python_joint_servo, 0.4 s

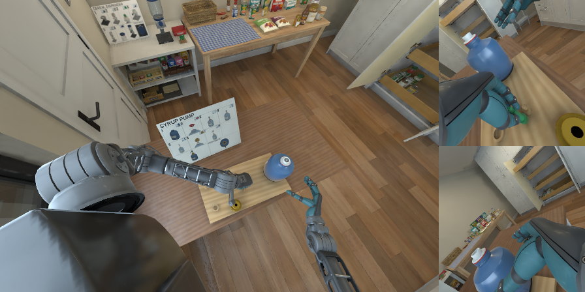R joints 51 40 -95 80 -115 -20 -102, 570 -52 984, 6 96 -27, 100 -6 0, 96, tips 15 -12 123, 21 106 124, 4 106 125, -13 107 122. L joints -1 34 -46 115 -3 -61 44, 381 103 885, -1 0 -100, -97 24 1, 8, tips 15 -34 125, 24 -56 126, 6 -58 126, -10 -40 66. Torso joints 605. Base. Camera 196 51 1668, 25 36 -90, 82 -58 0
right.servo_j([0.887, 0.705, -1.650, 1.394, -2.013, -0.357, -1.778])
right.gripper.move(0.096)
right.move_thumb(0.015, -0.012, 0.123)
right.move_index(0.021, 0.106, 0.124)
right.move_middle(0.004, 0.106, 0.125)
right.move_ring(-0.013, 0.107, 0.122)
left.servo_j([-0.015, 0.591, -0.810, 2.014, -0.044, -1.062, 0.772])
left.gripper.move(0.008)
left.move_thumb(0.015, -0.034, 0.125)
left.move_index(0.024, -0.056, 0.126)
left.move_middle(0.006, -0.058, 0.126)
left.move_ring(-0.010, -0.040, 0.066)
torso.move(0.605)
base.move(0.000, 0.000, 0.000)

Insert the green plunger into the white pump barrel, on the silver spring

left.servo_j([-0.014, 0.593, -0.809, 2.023, -0.040, -1.070, 0.770])
left.gripper.move(0.000)
left.move_thumb(0.016, -0.043, 0.123)
left.move_index(0.024, -0.049, 0.125)
left.move_middle(0.006, -0.054, 0.125)
left.move_ring(-0.010, -0.040, 0.065)
